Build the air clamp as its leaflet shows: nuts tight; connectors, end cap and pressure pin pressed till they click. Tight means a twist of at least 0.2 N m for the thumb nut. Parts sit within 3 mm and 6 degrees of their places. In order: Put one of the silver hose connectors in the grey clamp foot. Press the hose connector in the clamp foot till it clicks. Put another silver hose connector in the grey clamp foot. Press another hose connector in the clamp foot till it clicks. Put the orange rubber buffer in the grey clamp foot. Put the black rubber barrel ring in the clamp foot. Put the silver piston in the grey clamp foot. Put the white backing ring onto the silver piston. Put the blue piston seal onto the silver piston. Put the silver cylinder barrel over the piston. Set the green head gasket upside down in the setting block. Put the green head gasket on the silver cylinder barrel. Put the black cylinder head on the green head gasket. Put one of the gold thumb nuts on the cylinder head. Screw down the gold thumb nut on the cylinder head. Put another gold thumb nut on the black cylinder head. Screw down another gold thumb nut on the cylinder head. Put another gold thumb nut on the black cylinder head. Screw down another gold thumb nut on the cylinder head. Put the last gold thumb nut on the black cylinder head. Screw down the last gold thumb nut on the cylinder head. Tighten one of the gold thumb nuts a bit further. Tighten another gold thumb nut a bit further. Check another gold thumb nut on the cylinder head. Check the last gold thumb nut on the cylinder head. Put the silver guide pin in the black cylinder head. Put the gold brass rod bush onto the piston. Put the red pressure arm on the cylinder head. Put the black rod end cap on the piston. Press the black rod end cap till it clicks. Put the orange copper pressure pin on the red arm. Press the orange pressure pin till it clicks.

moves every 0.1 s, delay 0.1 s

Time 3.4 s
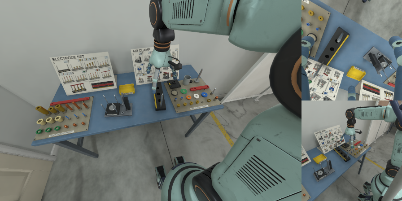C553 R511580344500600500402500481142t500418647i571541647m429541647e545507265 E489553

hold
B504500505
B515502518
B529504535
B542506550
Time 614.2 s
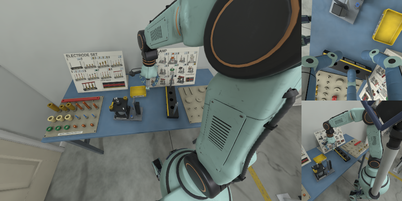C554 R500609354499600499511501599040t500472646i525514647m476514646e533511283 E476554

R549501508501496499500
R549504507501497499500
R548508502500497499500
R548513497500496499500
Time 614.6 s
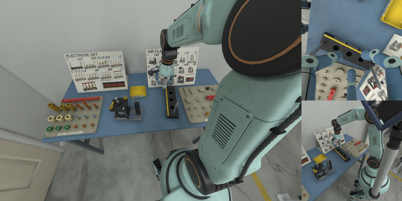C554 R521610357499600500505500600040t500472646i525514647m476514646e538510281 E476554

R548516494500496499500
R548517493500497499500
R549517492500497499500
R549516492500496499500
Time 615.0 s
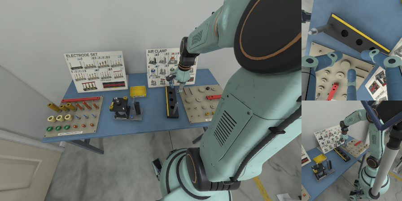C554 R543617355499600499499500600040t500472646i525514647m476514646e542509280 E476554

R548517492500496499500
R547519492500496499500
R546518489500497499500
R545517483
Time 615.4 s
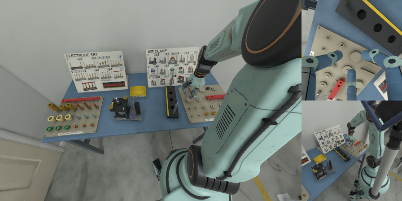C554 R564624351499600499493500600040t500472646i525514647m476514646e546510283 E476554

R543517479
R540519478
R538520477
R539521475
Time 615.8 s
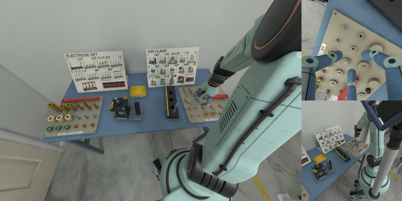C554 R584633341499600500493500600040t500472646i525514647m476514646e553511286 E476554

R535520476
R529520480
R520522486
R510525492
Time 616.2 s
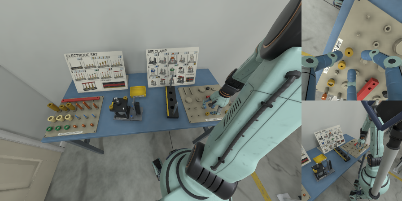C554 R596641333499600500493500600040t500472646i525514647m476514646e559513289 E476554

R502525497
R499522501
R499518502
R500514501
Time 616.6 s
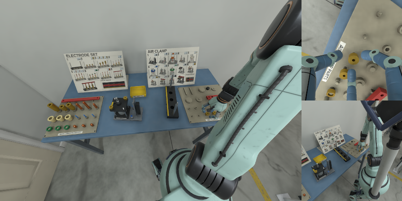C554 R598651331499600499493501600040t500472646i525514647m476514646e564517295 E476554

R500508501
R500503501
hold
hold
R501500501500499499500
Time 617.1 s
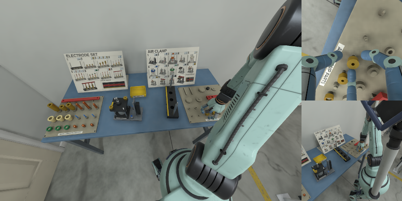C554 R598654332499600499493501600040t500472646i525514647m476514646e566518298 E476554

R503501503501498499500
R503502504
R502503503
R502503501
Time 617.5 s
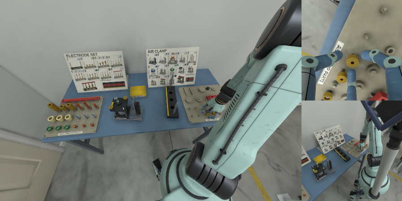C554 R599655333500600500491500600040t500472646i525514647m476514646e566519298 E476554

R501503500
hold
R500501500
hold
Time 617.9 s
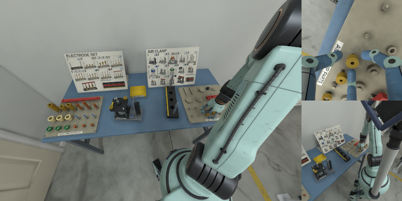C554 R599656333500600500491500600040t500472646i525514647m476514646e567520299 E476554

hold
Rt500505500i495497500m504498500
hold
Rt500505500i495497500m504498500
Rt500505500i495497500m504498500
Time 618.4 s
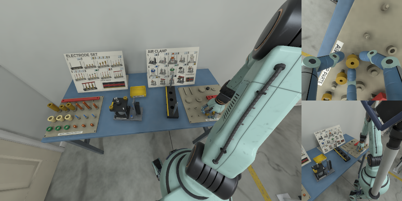C554 R599656333500600500491500600032t500476646i521512647m479512646e567520299 E476554

Rt500505500i495497500m504498500
Rt500505500i495497500m504498500
Rt500505500i500500499m504498500
Rt500499500i500500499m504497500
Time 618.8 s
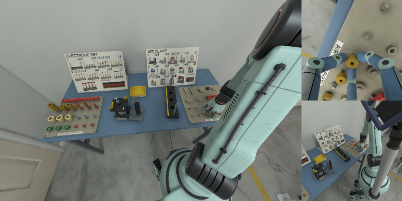C554 R599656333500600500491500600022t500482647i517510647m483510647e567520299 E476554

Rt500503498i493496497m504498498
Rt500508496i486492494m509494495
Rt500513494i483490491m513492492
Rt500512495i484491492m514493492
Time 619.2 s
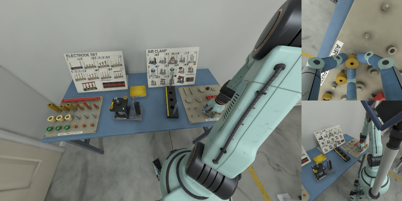C554 R599656333500600500491500600019t500483646i516510646m484508646e567520299 E476554

hold
Ri486490492
hold
hold
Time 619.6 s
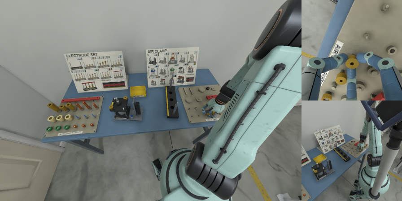C554 R599656333500600500491500600019t500483646i516509646m485509646e567520299 E476554

hold
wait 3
R500498500
R500496500
R500494500
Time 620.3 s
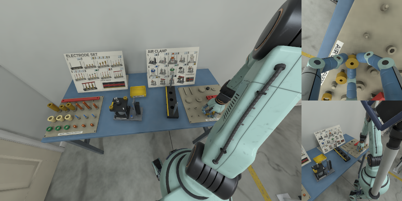C554 R599655333500600500491500600019t500483646i516509646m485509646e567519299 E476554

R500492500
R500489500
R500485500t500512494i485490492m514493492
R499479500t500514493i483489490m516492491
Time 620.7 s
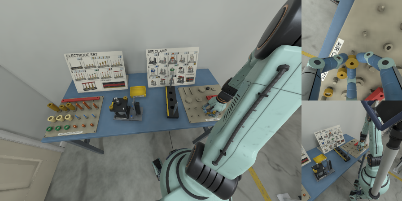C554 R599652333500600500491500600019t500483646i516509646m485509646e565518297 E476554

R498473500t500511495i486490493m513494493
R495470504
R490469510
R482471519i485490492
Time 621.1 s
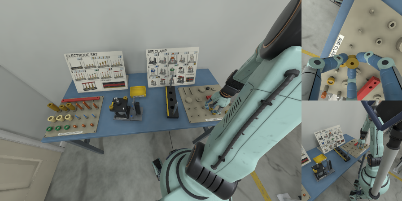C554 R598640335501600501491500600019t500483646i516509647m485509646e560513290 E476554

R475474526t500512494i484490491m514493492
R473477530t500513493i482489489m516492491
R473477531t500515493i480488488m517490490
R471478530t500515492i479487487m518490489
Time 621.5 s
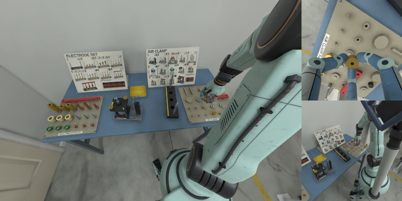C554 R585627348501600500491500600019t500483646i516509647m485509646e552511286 E476554

R468479527
R463482518500499501500i480487488
R457485509500498501500
R454488505500497501500
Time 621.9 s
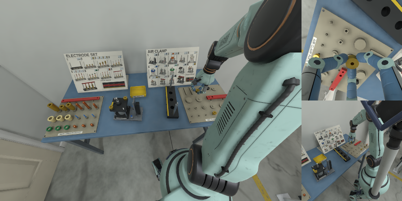C554 R571620355501600500490500600018t500484646i516509647m485509646e549511286 E476554

R453490503500497501500
R453491504501497501500
R453491505500497501500
R452489504500497501500
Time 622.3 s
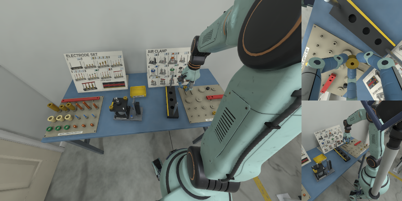C554 R551615357501600500486500599018t500484646i516509647m485509646e544510282 E476554

R452488503500497501500
R451489503500497501500
R452491503500497501500
R452493501500498501500
